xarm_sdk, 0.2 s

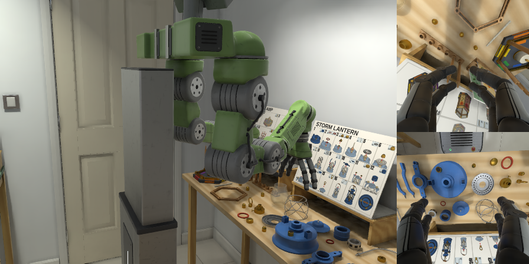R 460 5 1015, 0 0 -100, 0 100 0, 126, tips 18 -74 147, 18 74 147, -18 74 147, -18 -74 147. L 560 481 989, 20 16 -97, -62 78 0, 24, tips 18 20 146, 18 -20 147, -18 -20 147, -18 20 146. Base. Camera -345 -928 1431, 39 90 -20, 92 -39 2
right.set_servo_cartesian([459.6, 5.2, 1015.4, -179.9, 0.0, -180.0])
right.set_gripper_position(850)
right.move_thumb(18.4, -73.8, 146.7)
right.move_index(18.4, 73.6, 146.7)
right.move_middle(-18.4, 73.6, 146.7)
right.move_ring(-18.4, -73.6, 146.7)
left.set_servo_cartesian([559.8, 481.4, 988.9, -180.0, 14.6, -141.4])
left.set_gripper_position(161)
left.move_thumb(18.4, 19.9, 146.3)
left.move_index(18.4, -20.0, 146.6)
left.move_middle(-18.4, -20.3, 146.8)
left.move_ring(-18.4, 20.3, 146.3)
base.move(0.0, 0.0, 0.0)

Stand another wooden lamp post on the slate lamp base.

right.set_servo_cartesian([459.4, 5.1, 1015.5, -179.9, 0.0, -180.0])
left.set_servo_cartesian([596.6, 468.2, 983.2, -179.8, 15.2, -142.9])
left.set_gripper_position(160)
left.move_thumb(18.4, 19.6, 146.3)
left.move_index(18.4, -19.6, 146.4)
left.move_middle(-18.4, -20.1, 146.7)
left.move_ring(-18.4, 21.1, 147.0)
